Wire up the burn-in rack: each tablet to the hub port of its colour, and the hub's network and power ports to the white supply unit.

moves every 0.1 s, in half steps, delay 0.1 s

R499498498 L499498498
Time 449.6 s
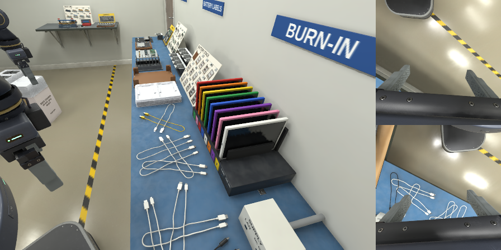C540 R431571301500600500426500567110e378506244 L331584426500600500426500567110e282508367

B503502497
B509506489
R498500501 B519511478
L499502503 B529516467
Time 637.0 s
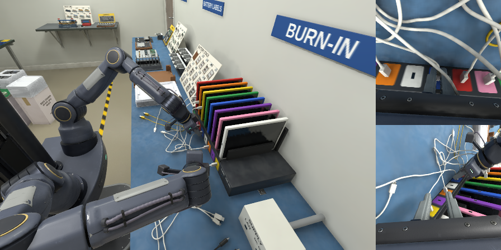C540 R507624349504561579502421561028e436576267 L517646408555583513476500597007e425567441

L496500500
hold
hold
R496498500500500500497
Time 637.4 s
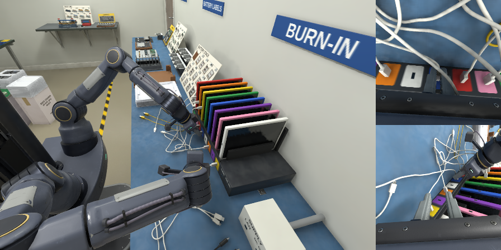C540 R507624349504561579502421561031e436576267 L517646408556582513476500597007e425567441

hold
hold
hold
hold
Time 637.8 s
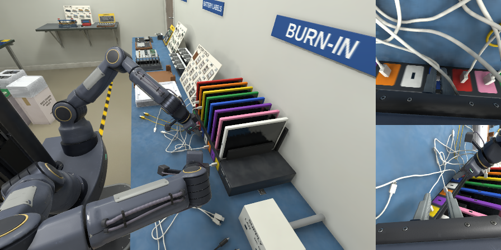C540 R507624349504561579502421561028e436576267 L517646408556582513477500597007e425567441

hold
hold
L497498502500500500512
R498498501499500498503
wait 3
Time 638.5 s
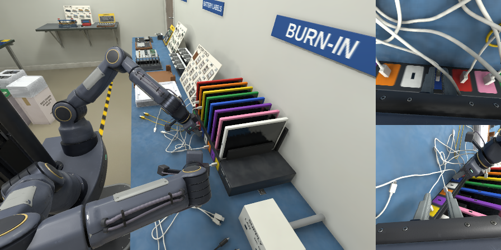C540 R507624349504561579502421561031e435576267 L517646408556582513477500597018e425567441

R498498501500500500497 L498498501
L498496501
R500498496496500500500 L497488499
R502500489493502500500 L494476499
R508500478488506500497e500494504 L492464498
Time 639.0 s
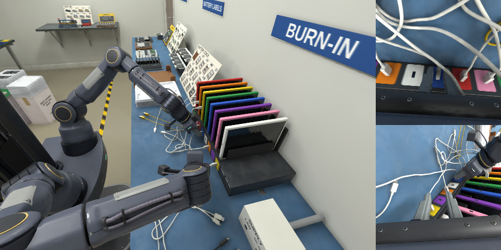C540 R507624348504563578502422563028e436575267 L517644408556582513477500597019e424566441

R514500467484508501500 L489454498
R520502457478510502500 L488448496
R521506451473512503500 L488448496
R523508447472512504500 L484446494
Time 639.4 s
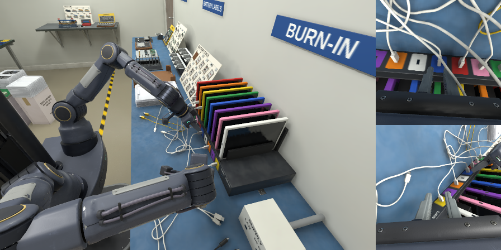C540 R511625340508573568508431572025e435572269 L515635407556582513477500597019e421563442

R524508442469514503500 L481442489
R526508441467514504503 L479442482e484484498
R525508443468514506500 L480452480
R526510448468514506500 L480464477
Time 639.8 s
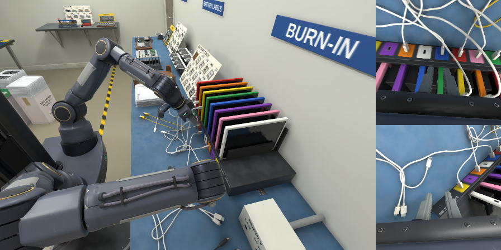C540 R517627327511586549518450585025e436568274 L511623404556582513477500597019e417558441

R524512452469514508497 L476476470498502501500
R522512457471514507500 L467482464497504499500
R519512464474514507497 L460486459493506497504
R518514472477512508500 L455488453491508497500
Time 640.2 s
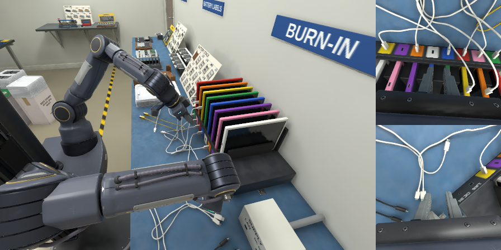C540 R522630317509595528529470591027e440567280 L506618397556582511478502598019e414555440

R518520476478512507500 L454488447489510498500
R519526481478512507500 L454490447488512500500
R520526483478512507497 L454492447487512499500
R516528485481510507500 L457494452487512499500e487494509
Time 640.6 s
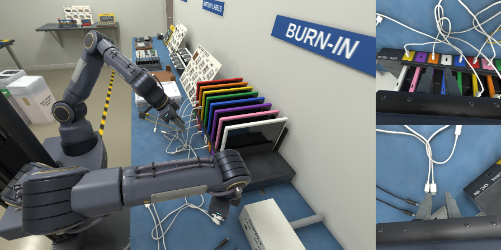C540 R527635312505599512539487591025e446570286 L496616385558582500486510599023e409551440

R512526485484510505500 L461496458490510499500
R510520489489508505507 L470496472493508500500
R507514496492504503500 L478494481494506499503
R502508499
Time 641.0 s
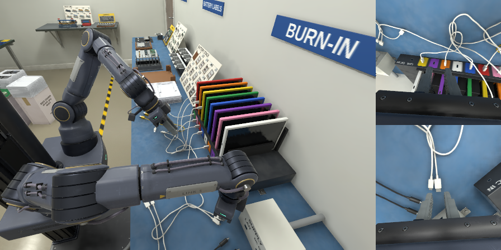C540 R530640309501600502545498589022e452574291 L489615377558581490493517598023e406550441

R500500500498500501500 L496500498
hold
L498498501500500500496
hold
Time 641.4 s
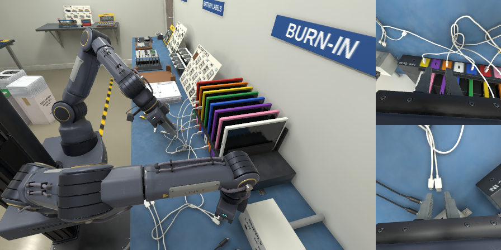C540 R530641309500600500545500589022e453575293 L489615376558580489494517598026e405549441

hold
L498500501500500500506
hold
hold
L497498502
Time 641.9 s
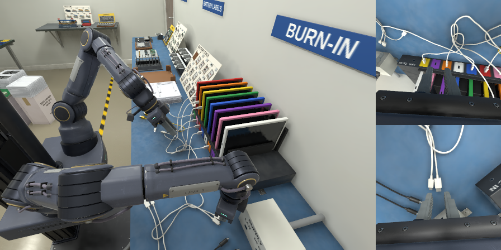C540 R530641309500600500545500589022e453575293 L489615377558581490494517598022e405549441

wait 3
R504512500
R511528498
R512534497e516528499
R508530497
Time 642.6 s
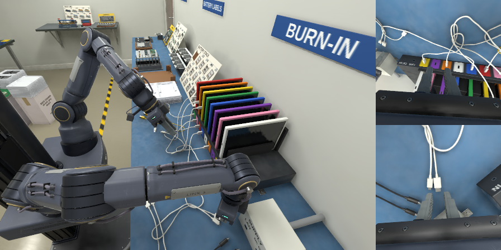C540 R532645308500600500545500589022e456579293 L489615377558581489494517598022e405549441

R503522498
R500516500
R498510501
R497506502
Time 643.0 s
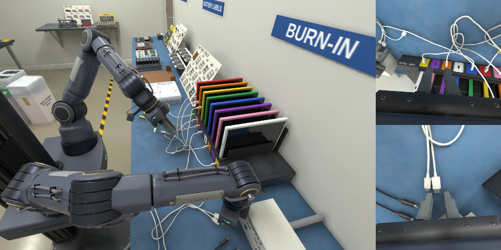C540 R533650308500600500545500589022e457581292 L489615377558581489494517598022e405549441

R496502500
R494500502
R495498503
R493498504
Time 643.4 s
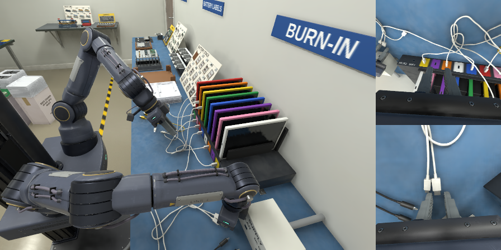C540 R533651308500600500545500589022e456581292 L489615377558581490494517598022e405549441

R492498505
R489498505
R489498505
R491496504
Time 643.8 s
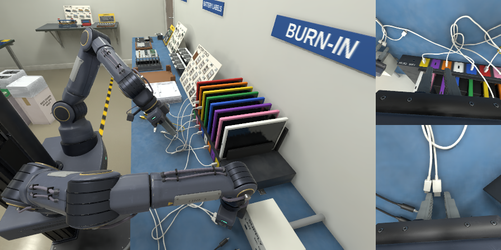C540 R531651309500600500545500589022e455579291 L489615377558581489494517598022e405549441

R493496504
R493498504
hold
hold
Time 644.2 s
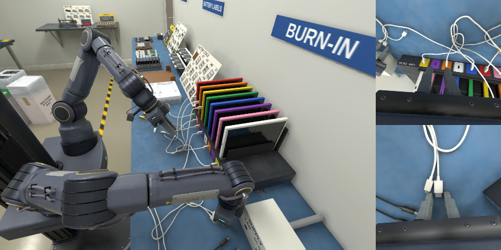C540 R530651309500600500545500589022e455579291 L489615377558581490494517598022e405549441

hold
R498498501500500500497
hold
hold
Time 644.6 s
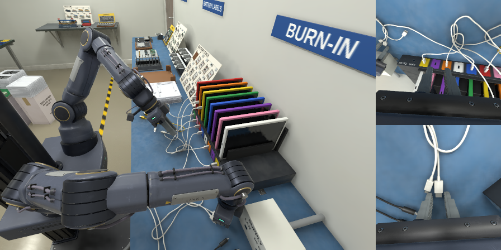C540 R530651309500600500545500589022e455579291 L489615377558581489494517598022e405549441

hold
hold
hold
R498498501499500498497
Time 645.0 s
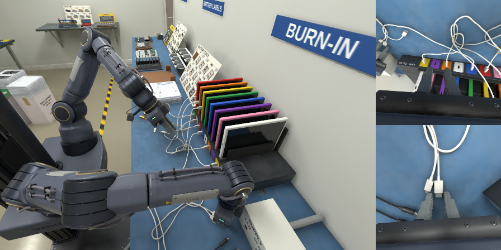C540 R530651309500600500545500589019e455579291 L489615377558581489494517598022e405549441

hold
R498498501500500500497
hold
R497498502500500500497
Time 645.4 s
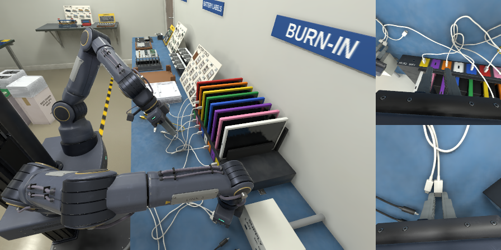C540 R530651309501600500545500589013e455578291 L489615377558581489494517598022e405549441

hold
hold
hold
R498498501500500500497
hold
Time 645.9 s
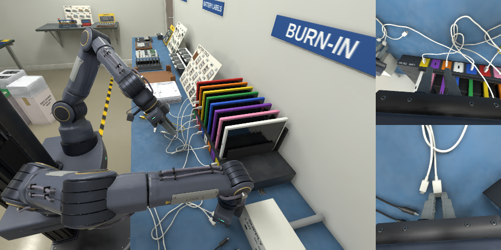C540 R530651309500600500545500589011e455578291 L489615377558581489494517598022e405549441

hold
R498492501
R498488501500498500500
R497484499
R496480500500496500500
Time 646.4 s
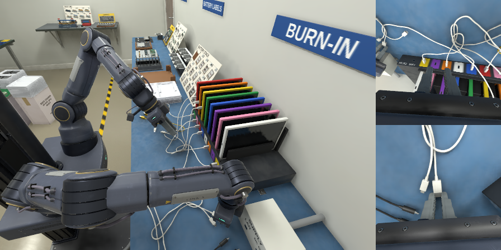C540 R530650310500600500545500589011e455578291 L489615377558581490494517598022e405549441

R497478502
R498476504500496500500
R496476505502494499500
R492476510505492497500
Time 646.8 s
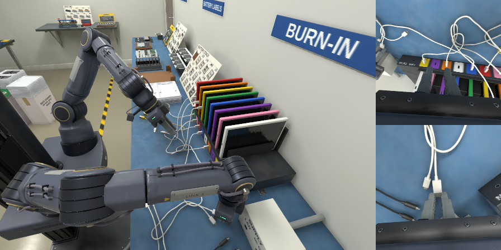C540 R530646310500600500542500591011e454577292 L489615377558581490494517598022e405549441

R486476516513488494500
R482474524519484493500 L499500498
R479472530523482492500 L502500492497498499500
R476472537526480493500e475494464 L503500486494498499500
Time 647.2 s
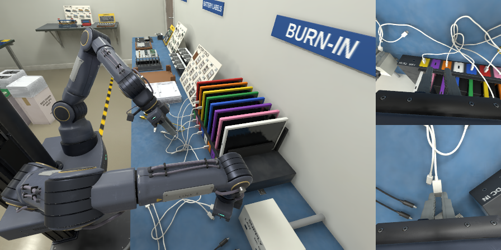C540 R527640314504599511532488594011e449572287 L489615376558581489494518598022e406549441

R475474540529478493500 L504502481493498500500
R477478538529478493500 L506502477491496501500
R481484536529480493500 L509504470490496499500
R484488534526484495500 L510506467489496498500
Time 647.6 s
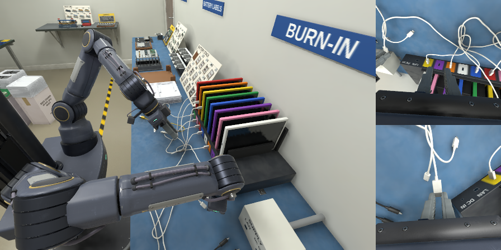C540 R523636321506595530518470594011e445572281 L490616372558580487491522597022e408550439

R486492533527484497500 L513506465487494499500
R486494533528482499500 L515506464487494499500e525514484
R487496535531482499500 L514508463486494497500
R486494537531482499500 L514510463486494497500
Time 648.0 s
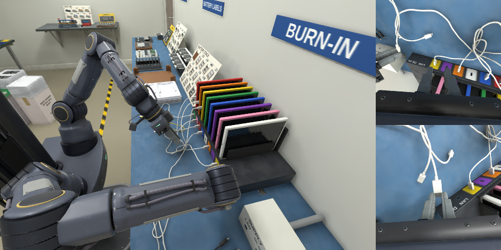C540 R520634328503587549505451587011e444575276 L493617364560578482488531594022e412552435

R483494537532482501500 L513510465488494496500
R485494536532482501500 L513512465489494498500
R487494535530484502500 L512510466489496498500
R486494533528484503500 L511510469491496497500
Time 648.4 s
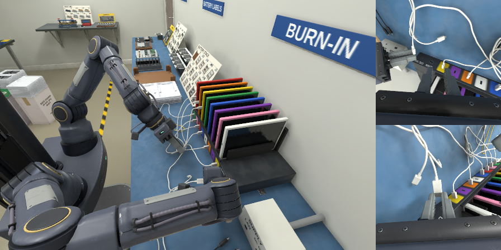C540 R518634335495573568495432573011e446583272 L497620356562575478484539591022e416554430

R488496529525486503500 L514514470492496498500
R488498526524486504500 L517522468492494498500
R492498524519488504500 L521526470492494498500
R491496523517490504500 L518524472492496498500e524524478
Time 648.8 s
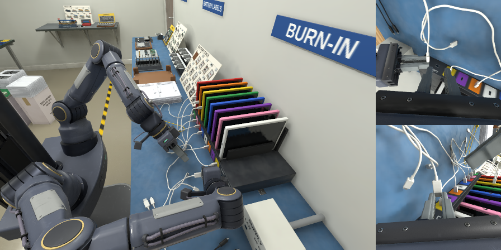C540 R516633341486559580489419558011e450592271 L501624349564573476481545587022e420557425

R494496516514494503500 L515518479493496497500
R494496509 L509512487496498498500
R496496505503498501500 L504504495
L500500500
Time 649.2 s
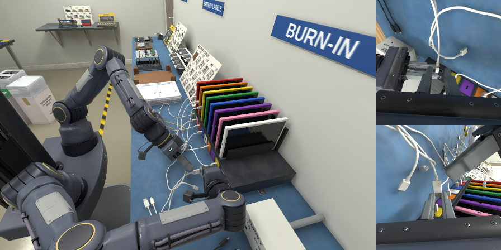C540 R515633345480550584488414549011e452596272 L504629344565571474480550584022e424561420

hold
hold
hold
hold
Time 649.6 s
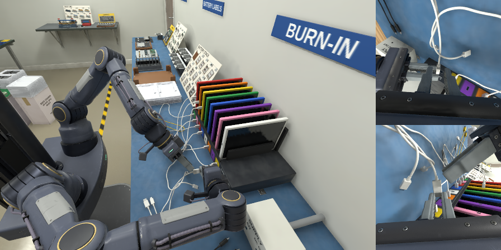C540 R515633345480550584488413549011e452596272 L505629344565571474480550584022e424561420

hold
hold
hold
hold
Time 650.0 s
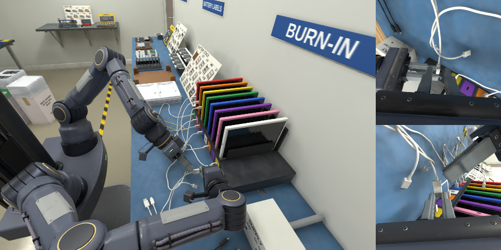C540 R515633345480550584488413549011e452596272 L505629344565571474480550584022e424561420

hold
hold
hold
hold
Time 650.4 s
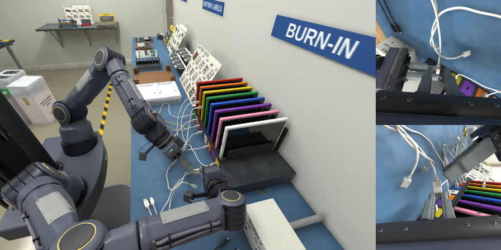C540 R515633345480550584488413549011e452596272 L505629344565571474480550584022e424561420

hold
hold
hold
hold
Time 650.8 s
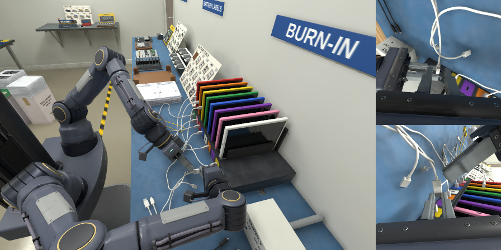C540 R515633345480550584488413549011e452596272 L505629344565571474480550584022e424561420

hold
L501500502497500499500
L503502501
L504506500
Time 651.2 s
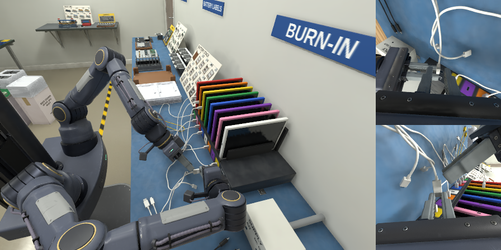C540 R515633345480550584488413549011e452596272 L505629344565571473480551584022e424561420

L508508497
L509510496497500499500
L509510496
L511510498
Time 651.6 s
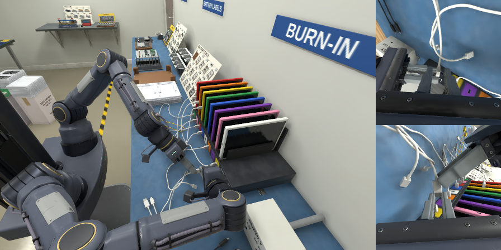C540 R515633345480550584488413549011e452596272 L507631343565570472480551583022e425563419

L511510498
L506506498
L503502498497500499500
L500500500
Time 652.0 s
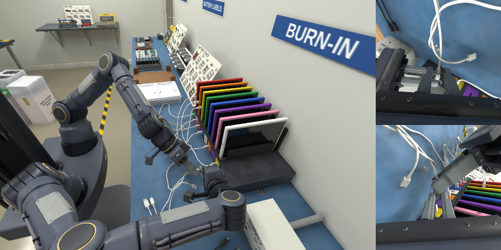C540 R515633345480550584488413549011e452596272 L509633342565570472480552583022e427565418

hold
hold
hold
L498496501500500500493
hold
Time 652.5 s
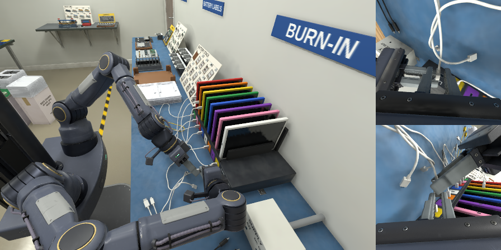C540 R515633345480550584488413549011e452596272 L510634342566570472480552583022e427565418

hold
hold
L497500502500500500493
hold
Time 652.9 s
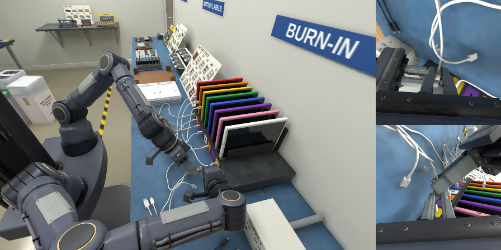C540 R515633345480550584488413549011e452596272 L510633342565570472480552583009e427565418

L498498501500500500497
hold
hold
hold
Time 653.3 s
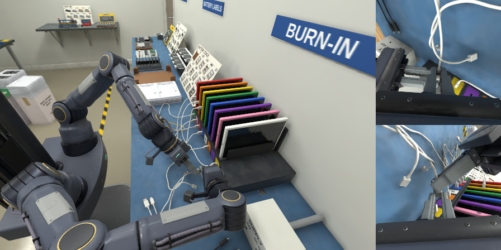C540 R515633345480550584488413549011e452596272 L510634342565570472480552583007e427565418

L498498501500500500497
hold
hold
R497498502500500500513
hold
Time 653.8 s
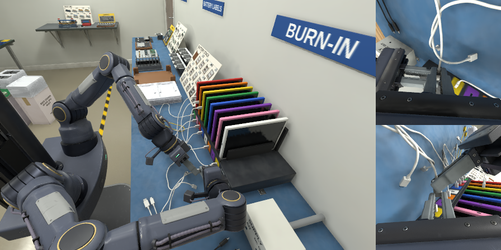C540 R515633345480550584488413549011e452596272 L510634342565570472480552583007e428565418

hold
hold
hold
hold
R499496498
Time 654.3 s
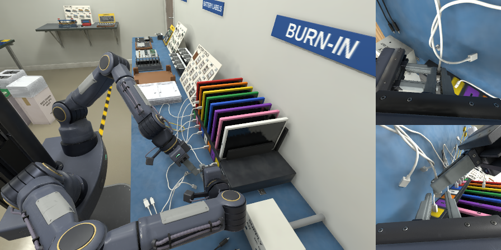C540 R515633345480550584488413549024e452596272 L510634342565570472480552583007e428565418

R502494492
R505490485
R506484480
R506482477
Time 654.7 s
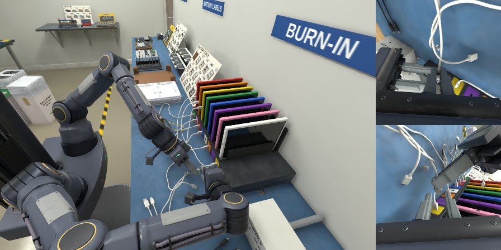C540 R516631342480550584488413549024e452596272 L510634342565570472480552583007e428565418

R505482478
R501484480499502498500 L498498504502500499500
R500486481497506499500 L499498510504500500500
R497486481496512500500 L505496523510500501500
